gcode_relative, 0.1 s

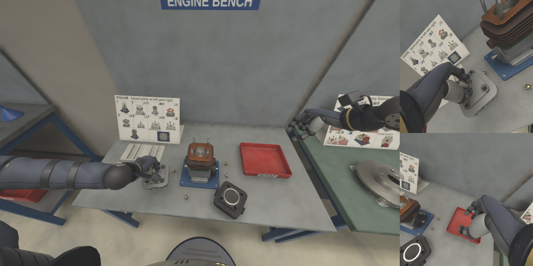R 480 -289 370, 0 39 -92, 100 0 0, 17, tips 15 24 124, 15 69 125, 7 44 74, -10 40 66, -21 39 59. L 402 234 151, 4 -2 -100, -100 5 -4, 13, tips 15 -34 124, 24 -60 125, 7 -63 125, -10 -43 56, -22 -42 51. Base. Head 5 46. Camera 132 7 704, 70 6 -72, 8 -100 0

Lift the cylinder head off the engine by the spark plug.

T1 G91 G1 X0.0 Y0.0 Z0.0 A0.0 B0.0 C0.0 S16.9
T2 G91 G1 X-5.7 Y-0.7 Z-14.3 A0.0 B0.1 C0.2 S0.0
